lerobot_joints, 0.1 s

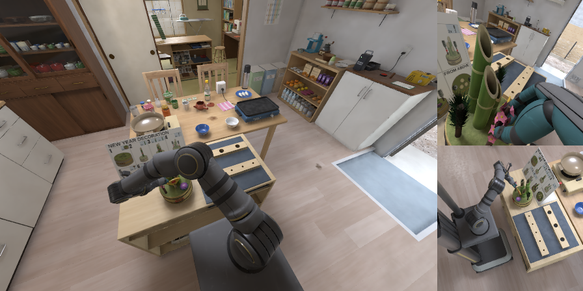R joints -21 54 44 88 108 -89 0, 440 265 208, 40 4 -91, 8 -100 -1, 14, tips 13 23 105, 18 51 106, 3 48 105. Torso joints 596. Base. Camera 14 131 848, 63 -25 -73, -36 -93 0
{"j1.pos": -20.6, "j2.pos": 54.3, "j3.pos": 43.9, "j4.pos": 87.9, "j5.pos": 108.1, "j6.pos": -88.7, "j7.pos": 0.4, "grip.pos": 17, "thumb_x.pos": 12.8, "thumb_y.pos": 22.6, "thumb_z.pos": 104.6, "index_x.pos": 17.8, "index_y.pos": 50.5, "index_z.pos": 105.7, "middle_x.pos": 3.5, "middle_y.pos": 47.8, "middle_z.pos": 104.8, "t1.pos": 595.9, "forward.pos": 0.0, "left.pos": 0.0, "turn_left.pos": 0.0}

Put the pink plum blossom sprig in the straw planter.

{"j1.pos": -21.0, "j2.pos": 55.1, "j3.pos": 43.5, "j4.pos": 87.8, "j5.pos": 107.7, "j6.pos": -88.2, "j7.pos": 0.9, "grip.pos": 0, "thumb_x.pos": 14.0, "thumb_y.pos": 29.8, "thumb_z.pos": 102.9, "index_x.pos": 17.3, "index_y.pos": 44.0, "index_z.pos": 103.7, "middle_x.pos": 3.4, "middle_y.pos": 47.8, "middle_z.pos": 104.0, "t1.pos": 595.9, "forward.pos": 0.0, "left.pos": -0.1, "turn_left.pos": 0.0}
